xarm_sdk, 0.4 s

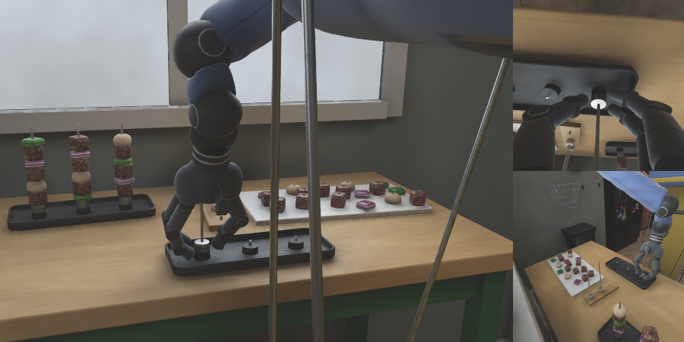R 622 73 40, 38 -4 -93, 8 100 -1, 34, tips 0 -29 176, 15 27 178, -15 28 178. Camera -246 346 414, 89 -38 -26, -39 -92 2
arm.set_servo_cartesian([622.1, 73.1, 39.6, -179.6, 22.2, 175.4])
arm.set_gripper_position(189)
arm.move_thumb(0.0, -28.9, 176.2)
arm.move_index(15.2, 27.5, 177.6)
arm.move_middle(-15.2, 27.6, 178.2)

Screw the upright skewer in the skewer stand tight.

arm.set_servo_cartesian([622.5, 71.6, 39.6, -180.4, 22.0, 207.9])
arm.set_gripper_position(190)
arm.move_index(15.2, 27.5, 177.5)
arm.move_middle(-15.2, 27.2, 178.3)
